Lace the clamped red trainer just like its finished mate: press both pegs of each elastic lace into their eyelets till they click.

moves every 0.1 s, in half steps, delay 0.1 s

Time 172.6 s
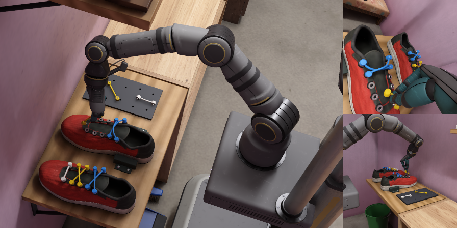C558 R487852465486598513505514401000t513533605i514544606m505537559e560778476

R531520509
R521516508
hold
R504502502
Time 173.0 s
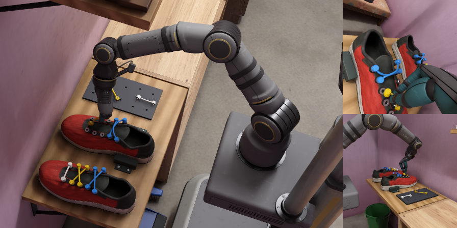C558 R492855466486598513505514401000t513533605i514544606m505537559e563775478

hold
hold
hold
hold
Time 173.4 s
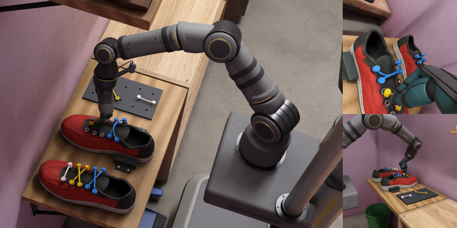C558 R492855466486598513505514401000t513533605i514544606m505537559e563775478

R502500500
R506500499
R508500499
R508500499
R506500499
